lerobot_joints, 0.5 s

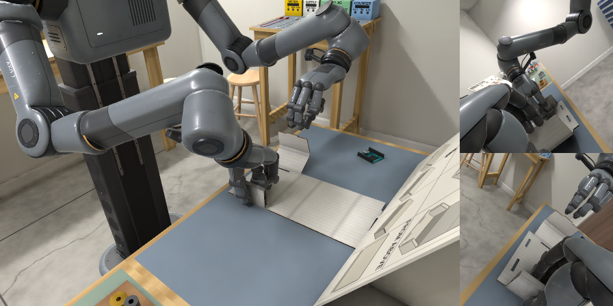R joints 28 17 -19 90 59 -91 -57, 552 -75 18, 0 1 -100, -2 100 1, 19, tips 16 27 124, 25 61 123, 6 64 124, -13 40 65. L joints 22 19 -1 96 80 -93 -62, 544 114 84, 2 -40 -91, -3 91 -41, 32, tips 17 -22 123, 26 -70 124, 6 -71 124, -13 -40 66. Torso joints 690. Base. Camera 884 -459 418, -60 61 -52, 74 66 -8
{"right_j1.pos": 28.1, "right_j2.pos": 16.9, "right_j3.pos": -18.7, "right_j4.pos": 90.5, "right_j5.pos": 59.3, "right_j6.pos": -90.7, "right_j7.pos": -57.0, "right_grip.pos": 20, "right_thumb_x.pos": 16.4, "right_thumb_y.pos": 26.9, "right_thumb_z.pos": 124.1, "right_index_x.pos": 24.8, "right_index_y.pos": 61.4, "right_index_z.pos": 123.5, "right_middle_x.pos": 5.6, "right_middle_y.pos": 64.0, "right_middle_z.pos": 123.8, "right_ring_x.pos": -13.2, "right_ring_y.pos": 40.5, "right_ring_z.pos": 65.5, "left_j1.pos": 21.7, "left_j2.pos": 18.6, "left_j3.pos": -0.8, "left_j4.pos": 96.3, "left_j5.pos": 79.9, "left_j6.pos": -93.1, "left_j7.pos": -61.9, "left_grip.pos": 33, "left_thumb_x.pos": 17.1, "left_thumb_y.pos": -22.1, "left_thumb_z.pos": 123.1, "left_index_x.pos": 25.7, "left_index_y.pos": -70.3, "left_index_z.pos": 124.3, "left_middle_x.pos": 5.6, "left_middle_y.pos": -71.0, "left_middle_z.pos": 124.1, "left_ring_x.pos": -13.1, "left_ring_y.pos": -40.4, "left_ring_z.pos": 66.1, "t1.pos": 690.2, "forward.pos": 0.0, "left.pos": 0.0, "turn_left.pos": 0.0}

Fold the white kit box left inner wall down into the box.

{"right_j1.pos": 28.1, "right_j2.pos": 16.8, "right_j3.pos": -19.1, "right_j4.pos": 89.7, "right_j5.pos": 58.9, "right_j6.pos": -90.3, "right_j7.pos": -57.2, "right_grip.pos": 20, "right_thumb_x.pos": 16.7, "right_thumb_y.pos": 29.0, "right_thumb_z.pos": 123.8, "right_index_x.pos": 24.8, "right_index_y.pos": 64.3, "right_index_z.pos": 124.5, "right_middle_x.pos": 5.6, "right_middle_y.pos": 64.7, "right_middle_z.pos": 123.9, "right_ring_x.pos": -13.2, "right_ring_y.pos": 40.5, "right_ring_z.pos": 64.8, "left_j1.pos": 20.4, "left_j2.pos": 16.6, "left_j3.pos": 1.6, "left_j4.pos": 90.4, "left_j5.pos": 84.0, "left_j6.pos": -91.7, "left_j7.pos": -68.9, "left_grip.pos": 34, "left_thumb_x.pos": 17.2, "left_thumb_y.pos": -22.1, "left_thumb_z.pos": 123.2, "left_index_x.pos": 25.4, "left_index_y.pos": -70.5, "left_index_z.pos": 124.2, "left_middle_x.pos": 5.6, "left_middle_y.pos": -71.4, "left_middle_z.pos": 124.0, "left_ring_x.pos": -13.2, "left_ring_y.pos": -40.5, "left_ring_z.pos": 66.5, "t1.pos": 689.8, "forward.pos": 0.0, "left.pos": 0.0, "turn_left.pos": 0.0}
